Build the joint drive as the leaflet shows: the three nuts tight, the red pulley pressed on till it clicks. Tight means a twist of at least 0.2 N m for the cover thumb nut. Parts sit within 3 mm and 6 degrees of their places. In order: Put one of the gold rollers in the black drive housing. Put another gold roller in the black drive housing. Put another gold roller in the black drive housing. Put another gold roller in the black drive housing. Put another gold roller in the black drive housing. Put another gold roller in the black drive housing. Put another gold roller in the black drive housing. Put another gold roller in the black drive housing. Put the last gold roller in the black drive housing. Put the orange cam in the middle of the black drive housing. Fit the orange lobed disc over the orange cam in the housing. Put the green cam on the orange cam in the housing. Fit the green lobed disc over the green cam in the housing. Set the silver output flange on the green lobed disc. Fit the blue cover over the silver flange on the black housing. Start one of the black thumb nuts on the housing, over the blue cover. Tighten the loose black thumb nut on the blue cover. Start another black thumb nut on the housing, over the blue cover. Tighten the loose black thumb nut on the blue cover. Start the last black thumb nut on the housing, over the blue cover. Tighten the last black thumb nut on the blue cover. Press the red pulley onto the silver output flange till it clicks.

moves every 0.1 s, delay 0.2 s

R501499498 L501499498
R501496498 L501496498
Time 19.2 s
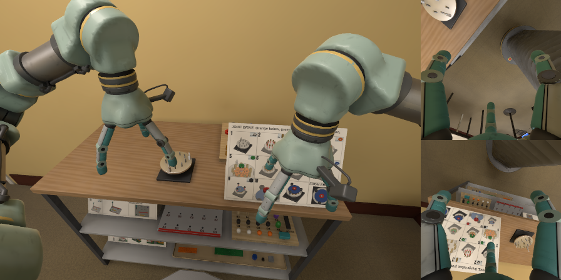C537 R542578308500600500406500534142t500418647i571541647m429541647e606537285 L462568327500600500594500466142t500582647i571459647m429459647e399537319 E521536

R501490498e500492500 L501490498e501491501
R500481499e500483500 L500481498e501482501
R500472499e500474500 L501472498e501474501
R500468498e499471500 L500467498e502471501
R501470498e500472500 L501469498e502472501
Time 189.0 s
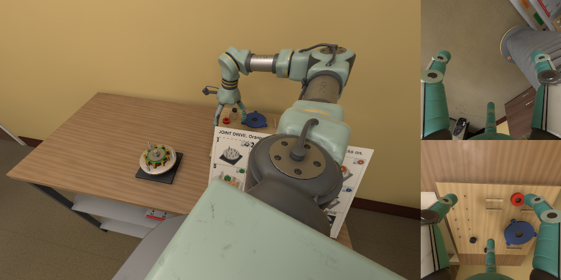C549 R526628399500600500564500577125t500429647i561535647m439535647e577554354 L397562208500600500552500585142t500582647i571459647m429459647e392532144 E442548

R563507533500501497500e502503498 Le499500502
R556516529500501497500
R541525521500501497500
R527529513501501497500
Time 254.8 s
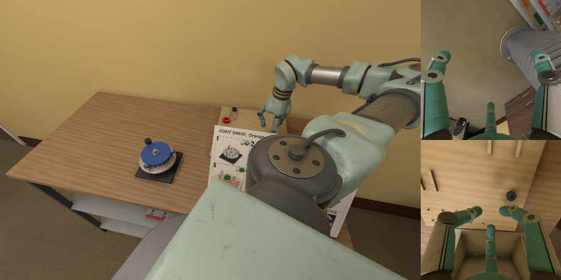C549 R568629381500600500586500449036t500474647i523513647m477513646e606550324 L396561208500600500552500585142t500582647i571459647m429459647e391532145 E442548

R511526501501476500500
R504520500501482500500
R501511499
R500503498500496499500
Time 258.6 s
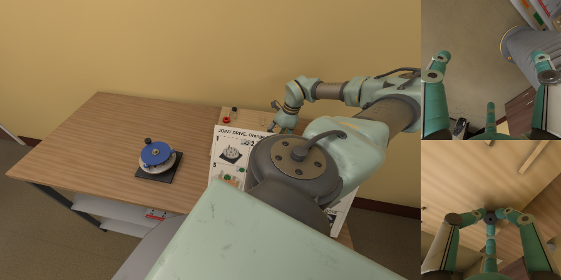C549 R576642382500600500600500492020t500482646i515509646m484509646e606552325 L396561208500600500552500586142t500582647i571459647m429459647e392532145 E442548

R458462496500468500500
R442474495500467500500e485492522
R431486493500467500500e479500530
R427494492500468500500e473504536
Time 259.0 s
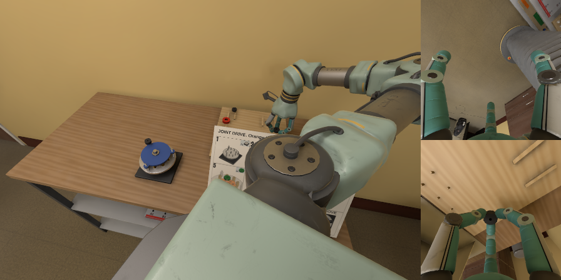C549 R565629381500600500595500530020t500482646i515509646m484509646e603545328 L396561208500600500552500585142t500582647i571459647m429459647e391532145 E442548

R427498490500468500500e469506538
R427499488500468500500e464509540
R428498486500467500500e462513539
R428498484500467500500
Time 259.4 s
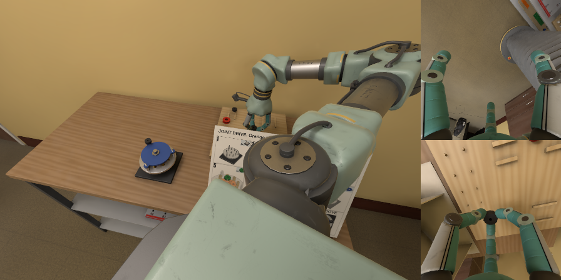C549 R539626378500600500575500566020t500482646i515509646m484509646e593547341 L396561208500600500552500585142t500582647i571459647m429459647e392532145 E442548

R428498481500467501500
R429499478500468501500i490493495m509493495
R430498476500468501500
R431498473500468500500
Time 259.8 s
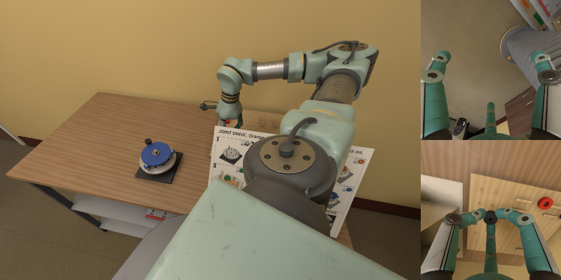C549 R512627372500600500541500591020t500482646i515509646m484509646e576553355 L397561208500600500552500585142t500582647i571459647m429459647e392532144 E442548

R432498471500467500500
R433498468500467500500
R434498466500468501500
R435499464500468501500
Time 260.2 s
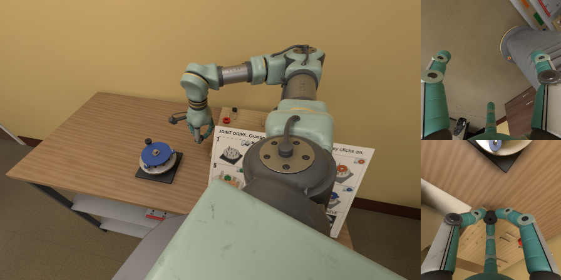C549 R486627362500600500500500600020t500482646i515509646m484509646e553559365 L397561208500600500552500585142t500582647i571459647m429459647e392532144 E442548

R438499464500468500500
R442499465500467500500
R449498469500468500500
R458499473500469501500
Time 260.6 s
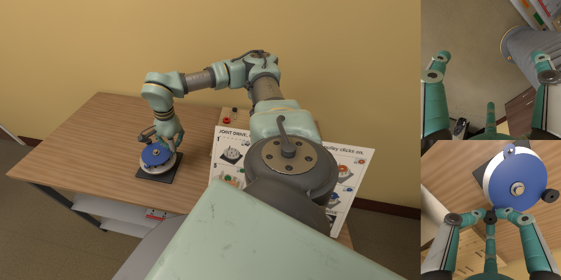C549 R463627349500600500459500591020t500482646i515509646m484509646e527563368 L397561208500600500552500585142t500582647i571459647m429459647e392532144 E442548

R468500479500474501500t500509496i491492495m510495495
R480503485500480501500
R489503492500487501500
hold
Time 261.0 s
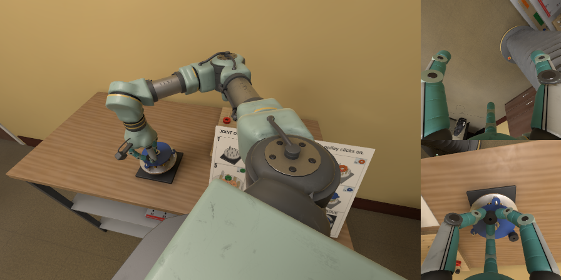C549 R448627340500600500428500570020t500482646i515508646m484509646e512563366 L397561208500600500552500585142t500582647i571459647m429459647e393532144 E442548

hold
R501499500
Ri490493495m508494496
hold
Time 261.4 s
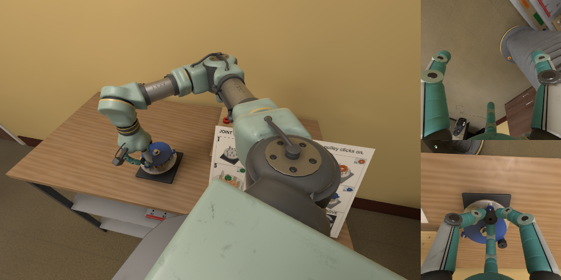C549 R445628338499600500423500564020t500482646i515508646m484509646e510563366 L397561208500600500552500585142t500582647i571459647m429459647e393532144 E442548

hold
R501499500501500499500
R502499500
R502499500
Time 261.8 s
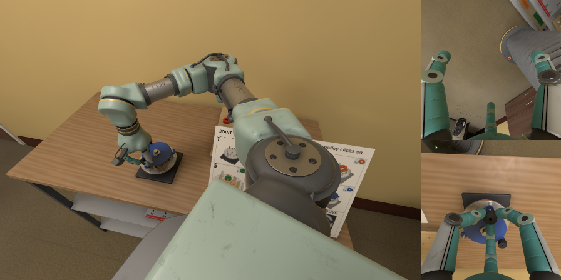C549 R445628338500600500423500564020t500482646i515508646m484509646e510563366 L397561208500600500552500585142t500582647i571459647m429459647e393532144 E442548

hold
hold
R501501499
R501503499
R501504499
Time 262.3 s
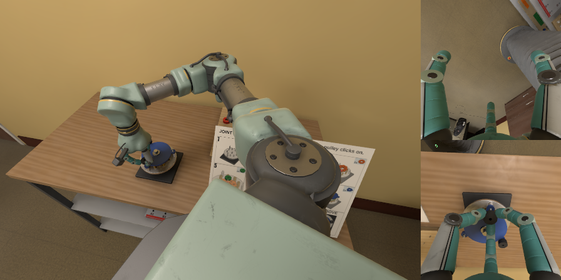C549 R446628338500600501423500564020t500482646i515508646m484509646e510563366 L397561208500600500552500585142t500582647i571459647m429459647e393532144 E442548

R501504499
R501503499
R501503500
hold
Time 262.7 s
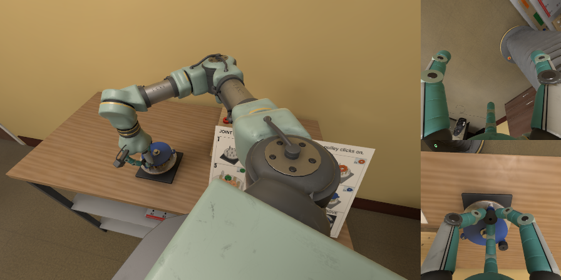C549 R446630338500600501423500564020t500482646i515508646m484509646e510564366 L397561208500600500552500585142t500582647i571459647m429459647e393532144 E442548

hold
hold
hold
Re498490501
Re495481501
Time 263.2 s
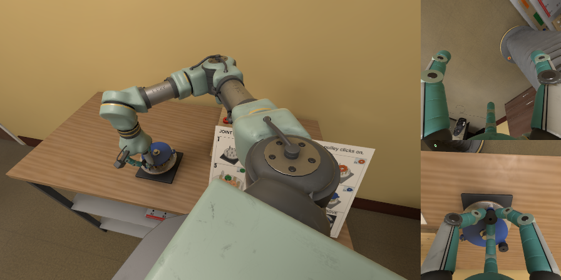C549 R446631338500600501423500564020t500482646i515508646m484509646e510565366 L397561208500600500552500585142t500582647i571459647m429459647e393532144 E442548

Rm508493496e493471501
Re492472500
R501498499e492471499 Le499500502
Re490471497
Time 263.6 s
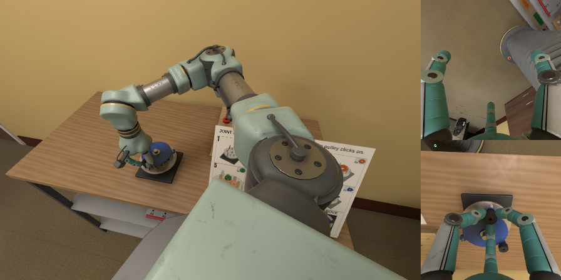C549 R446630338500600501423500564020t500482646i515508646m484509646e508556366 L397561208500600500552500586142t500582647i571459647m429459647e393532144 E442548

Re489469496
Re489470495
R501498500499500500500e488471494
Re488471493
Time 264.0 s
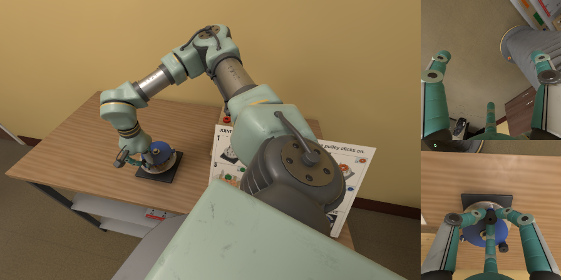C549 R446630338500600501423500564020t500482646i515509646m483509646e505544365 L397561208500600500552500586142t500582647i571459647m429459647e393531144 E442548

Re486470491
Re484471489
Re483473488
hold
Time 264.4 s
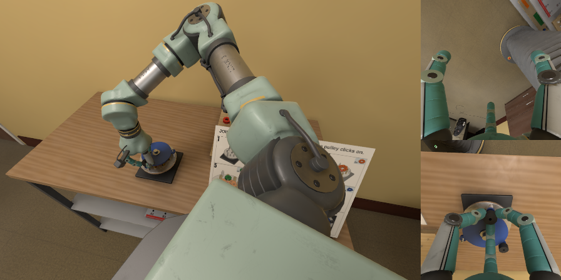C549 R446631338500600500423500564020t500482646i515509646m483509646e500534362 L397561208500600500552500585142t500582647i571459647m429459647e393532144 E442548

hold
hold
R502501500
R502503499500504500500e501510503
R501503499500523500500e509524509
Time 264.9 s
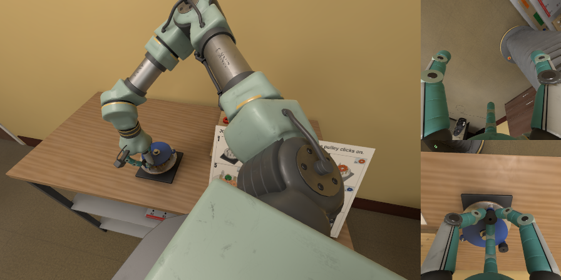C549 R446631338500600500423500564020t500482646i515509646m483509646e498529360 L397561208500600500552500585142t500582647i571459647m429459647e393532144 E442548

R502501500500545500500e518538514
R502500500500560500500e518539513
R502500500500564500500
R502500500500565500500
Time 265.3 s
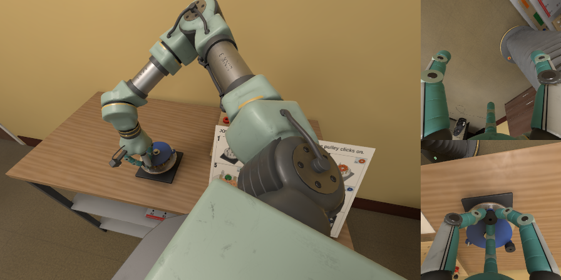C549 R445631338500600500450500586020t500482646i515508646m483509646e503540364 L397561208500600500552500586142t500582647i571459647m429459647e393532144 E442548

R502500500500566500500
R502500499500566500500
R502500499500566500500
R502500499500565500500
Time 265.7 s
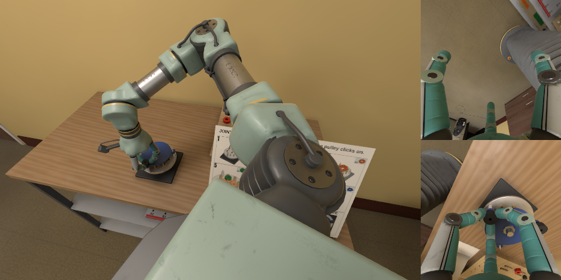C549 R446631339500600500530500595020t500482646i515508647m484509646e506545365 L397561208500600500552500585142t500582647i571459647m429459647e393532144 E442548

R502500499500565500500
R502500499500565500500
R502500499500566500500
R502500499500566500500e500510500
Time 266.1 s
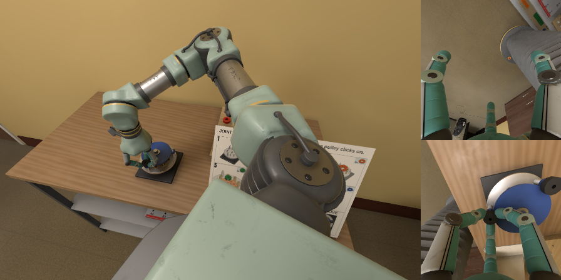C549 R446631338500600500591500542020t500482646i515508647m484509646e507550366 L397561208500600500552500585142t500582647i571459647m429459647e393532144 E442548

R501500499500565500500
R501500499500565500500
R501500499500565500500
R501500499500565500500
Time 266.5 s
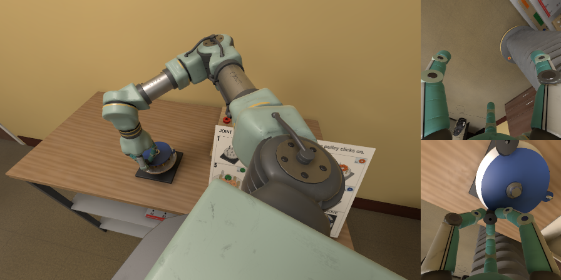C549 R446631338500600500592500461020t500482646i515508647m484509646e508554366 L397561208500600500552500585142t500582647i571459647m429459647e393532144 E442548

R501500499500565500500
R501500499499565500500
R501500499499565500500
R501500499500565500500
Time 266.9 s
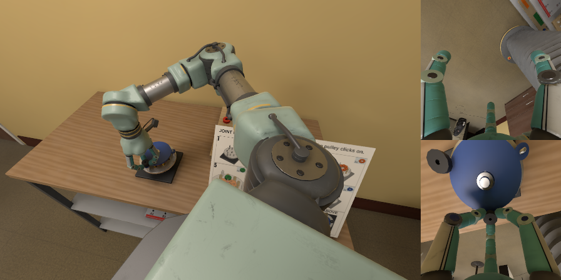C549 R446631338500600500534500406020t500482646i515508646m484509646e509559366 L397561208500600500552500585142t500582647i571459647m429459647e393532144 E442548

R501500499500565500500e500511499
R501500500500565500500
R501500500500565500500
R501500500500565500500
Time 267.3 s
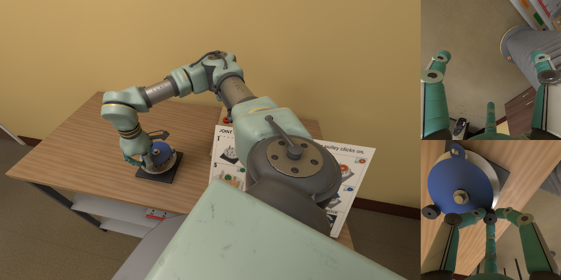C549 R446631338500600500453500412020t500482646i515508646m484509646e510563366 L397561208500600500552500585142t500582647i571459647m429459647e393532144 E442548

R501500500500561500500
R501500500500542500500
R501500500500521500500
hold
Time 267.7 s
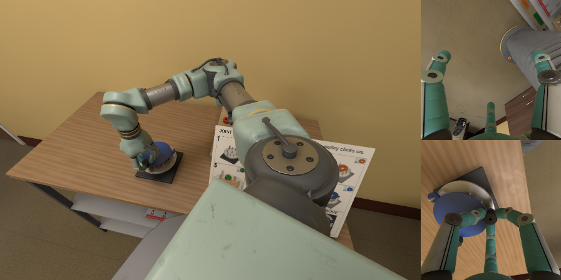C549 R446631338500600500404500472020t500482646i515508646m484509646e510568366 L397561208500600500552500585142t500582647i571459647m429459647e393532145 E442548

hold
hold
R501499500500496500500t500505498i495496498m504496498
R501499500500492500500t500501500i499500500m501500500
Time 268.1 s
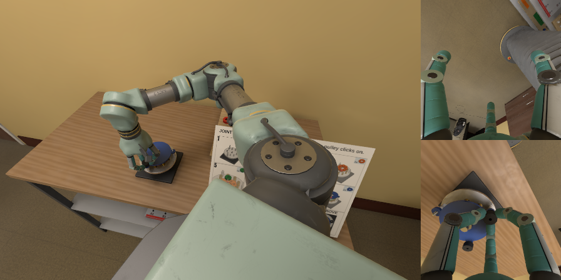C549 R446631338500600500402500482020t500482646i515508646m484509646e510569365 L397561208500600500552500585142t500582647i571459647m429459647e393532145 E442548

R501500500500481500500t500498500i501501500m499501500
R501500500500469500500t500497500i502501500m498501500
R501500500500455500500t500496500i504501500m497502500
R501498500500446500500t500495500i506502500m496503500
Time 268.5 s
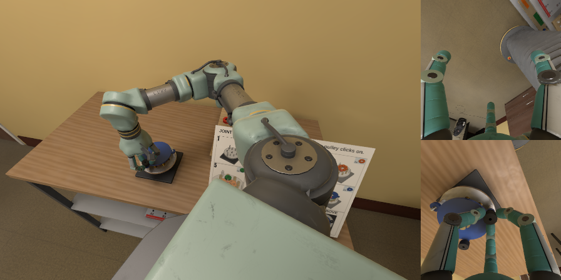C549 R446632338500600500408500462024t500479647i516510647m482510646e510568366 L397561208500600500552500586142t500582647i571459647m429459647e392532145 E442548

R502498500500441501500t500497500m497502500
R502498499500439501500
R502499499500439500500e497486501
R500498500500439500500
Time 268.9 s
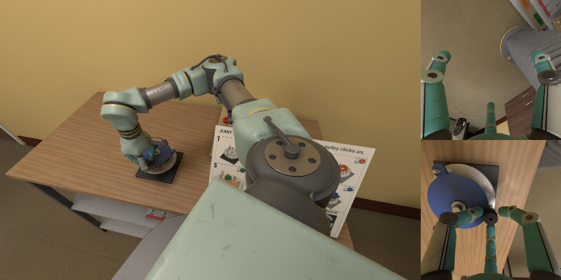C549 R446632338500600500456500410033t500475647i522512647m479512646e510564366 L397561208500600500552500585142t500582647i571459647m429459647e393532144 E442548

R500498500500439500500
R501498499500439500500
R501499499501439500500
R501499499501439500500
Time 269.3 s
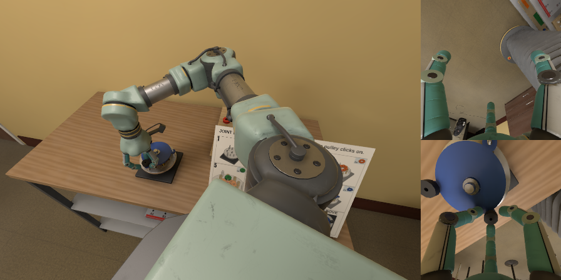C549 R446632338500600500532500405034t500475647i522512647m479512646e509559366 L397561208500600500552500585142t500582647i571459647m429459647e393532144 E442548

R501499500500438500500e495485500
R501498500500438500500
R501498500500439500500
R501498499500439500500
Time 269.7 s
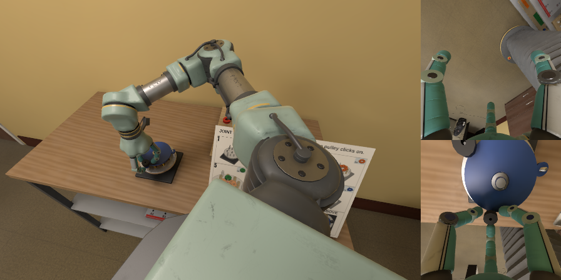C549 R446631338500600500590500456034t500475647i522512647m479512646e508553366 L397561208500600500552500585142t500582647i571459647m429459647e393532144 E442548

R501499499500439500500
R501499500500439500500
R501499500500439500500
R501498500500439500500
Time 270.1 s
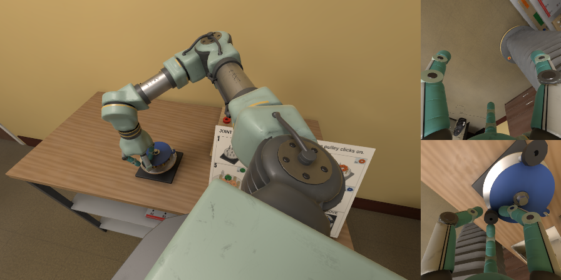C549 R446631338500600500595500532034t500475647i522512647m479512646e507550366 L397561208500600500552500585142t500582647i571459647m429459647e393532144 E442548

R501498500500439500500
R501498499500439500500
R501499499500439500500e495488498
R502499499500439500500
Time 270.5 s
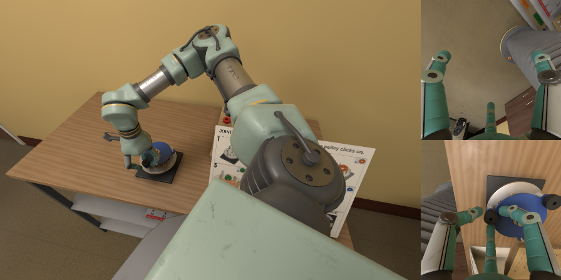C549 R446631338500600500544500590034t500475647i522512647m479512646e505546365 L397561208500600500552500585142t500582647i571459647m429459647e393532144 E442548

R501498500500439500500
R501499500500439500500
R501499500500438500500
R501499500500438500500
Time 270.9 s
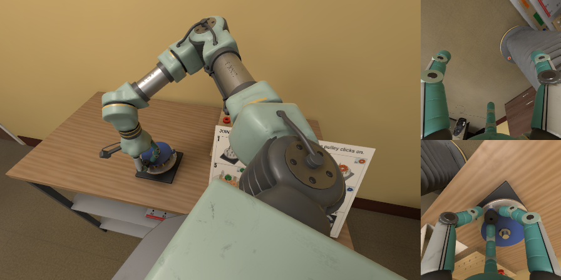C549 R446631338500600500468500595034t500475647i522512647m479512646e504542364 L397561208500600500552500585142t500582647i571459647m429459647e393532144 E442548

R501498500500439500500
R501498500500443500500
R502499500500461500500
R501499499500481500500
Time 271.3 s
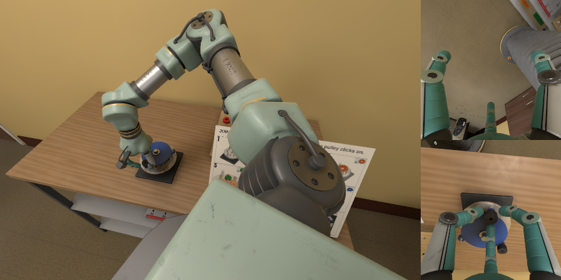C549 R446631338500600500411500545034t500475647i522512647m479512646e503539364 L397561208500600500552500585142t500582647i571459647m429459647e393532144 E442548

hold
hold
hold
R501499500500501500500t500505500i494497500m504498500
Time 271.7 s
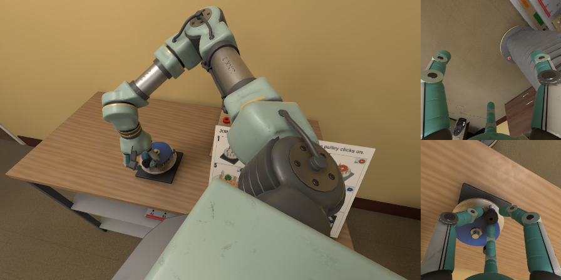C549 R446631338500600500404500530034t500475647i522512647m479512646e502538363 L397561208500600500552500585142t500582647i571459647m429459647e393532144 E442548

R501499500500502500500
R502499499500503500500t500505500m504498500
R502498499500503500500t500505500i494497499m504498500
R502499499500504500500t500506500i499499499m504498500
R501499500500508500500t500501500m502499500
